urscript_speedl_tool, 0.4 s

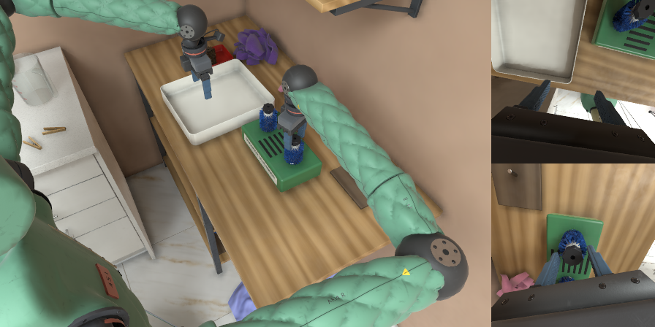R 109 811 734, 0 100 0, -67 0 -74, 52. L -163 732 889, 1 100 0, 45 0 -89, 84. Camera 974, -3 78 62, 100 4 0

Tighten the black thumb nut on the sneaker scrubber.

speedl(in_tool([0.001, 0.000, 0.001, 0.01, -0.01, 0.00]), a=5) # right
rq_move(148) # right
speedl(in_tool([0.000, 0.000, 0.000, 0.00, 0.00, 0.00]), a=5) # left
rq_move(61) # left
